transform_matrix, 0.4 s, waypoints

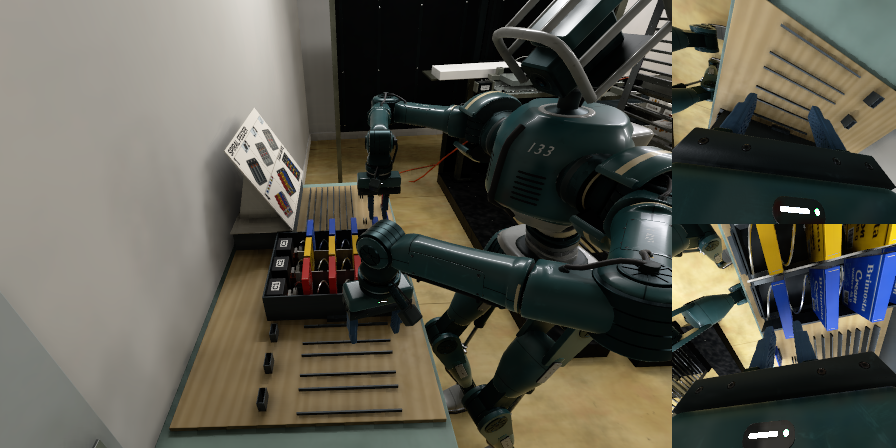R 363 -189 157, 1 1 -100, 98 -21 0, 25. L 497 187 148, 3 -6 -100, 100 4 2, 72. Base. Camera 640 605 678, -16 -82 -55, -97 22 -5
right matrix: 0.211 0.978 0.006 0.363 0.978 -0.211 0.006 -0.189 0.007 0.005 -1.000 0.157; gripper: 0.025
left matrix: -0.038 0.999 0.027 0.497 0.998 0.039 -0.058 0.187 -0.059 0.025 -0.998 0.148; gripper: 0.072
base: 0.000 0.000 0.000

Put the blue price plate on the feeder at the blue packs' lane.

right matrix: 0.211 0.978 0.000 0.304 0.978 -0.211 0.000 -0.287 0.000 0.000 -1.000 0.159; gripper: 0.021
left matrix: -0.036 0.999 0.028 0.497 0.998 0.038 -0.058 0.186 -0.059 0.025 -0.998 0.148
